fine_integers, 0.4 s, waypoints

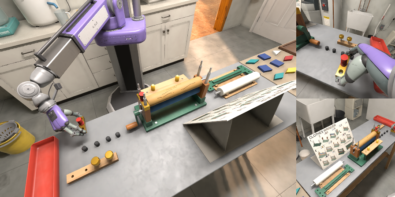R 679 -96 71, -19 44 -88, 92 39 0, 78, tips 14 2 122, 24 95 122, 6 95 123, -8 28 64, -17 31 57. Base. Camera 991 240 586, -65 -4 -76, 2 100 -7
67893,-9626,7110,-14918,-22547,-3779,7824,1429,154,12247,2406,9495,12165,594,9460,12300,-784,2844,6422,-1708,3105,5670,0,0,0

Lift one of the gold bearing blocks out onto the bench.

67902,-9447,3516,-14934,-22572,-3758,6328,1722,3357,11939,2283,7958,12399,563,7782,12196,-799,2850,6282,-1664,3108,5735,-1,1,0
